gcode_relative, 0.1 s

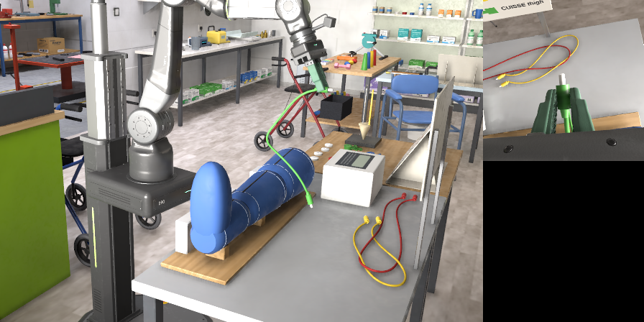R 630 68 485, 46 4 -89, 9 -100 0, 15. Base. Camera 1276 -1215 737, -54 78 -31, 81 58 3

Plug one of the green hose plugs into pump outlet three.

G91 G1 X-11.3 Y17.8 Z16.2 A-0.1 B-0.4 C1.5 S0.0
